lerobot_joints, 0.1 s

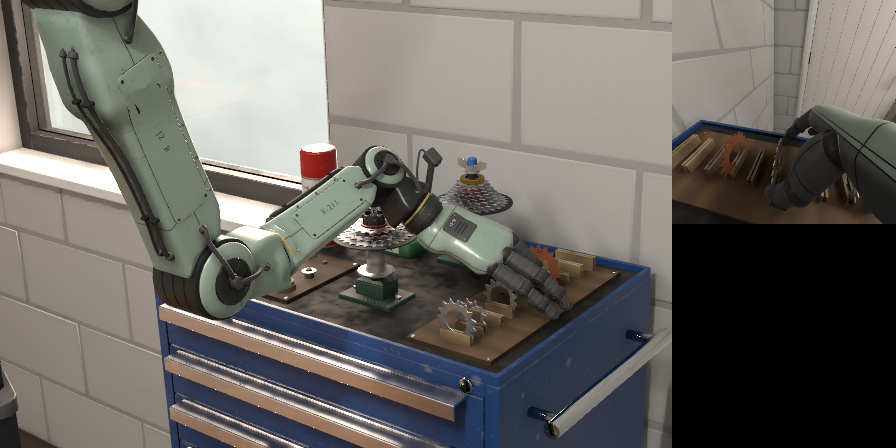R joints -23 13 89 -45 -77 106, 687 101 37, 53 11 -84, 30 -95 6, 98, tips 19 14 149, 27 101 151, 5 161 140, -19 155 133. Torso joints 820. Base. Camera -190 -1109 656, 42 85 -33, 89 -46 -5
{"j1.pos": -23.4, "j2.pos": 13.3, "j3.pos": 88.7, "j4.pos": -44.6, "j5.pos": -77.3, "j6.pos": 106.4, "grip.pos": 85, "thumb_x.pos": 18.9, "thumb_y.pos": 13.9, "thumb_z.pos": 148.6, "index_x.pos": 26.5, "index_y.pos": 100.8, "index_z.pos": 150.6, "middle_x.pos": 5.5, "middle_y.pos": 160.6, "middle_z.pos": 139.8, "ring_x.pos": -19.4, "ring_y.pos": 155.3, "ring_z.pos": 133.2, "t1.pos": 819.9, "forward.pos": 0.0, "left.pos": 0.0, "turn_left.pos": 0.0}

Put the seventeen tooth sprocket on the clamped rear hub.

{"j1.pos": -23.4, "j2.pos": 13.3, "j3.pos": 88.8, "j4.pos": -44.6, "j5.pos": -77.3, "j6.pos": 106.4, "grip.pos": 90, "thumb_x.pos": 19.9, "thumb_y.pos": 13.9, "thumb_z.pos": 148.6, "index_x.pos": 26.5, "index_y.pos": 113.8, "index_z.pos": 150.1, "middle_x.pos": 5.5, "middle_y.pos": 160.0, "middle_z.pos": 139.9, "ring_x.pos": -19.3, "ring_y.pos": 154.5, "ring_z.pos": 133.1, "t1.pos": 819.9, "forward.pos": 0.0, "left.pos": 0.0, "turn_left.pos": 0.0}
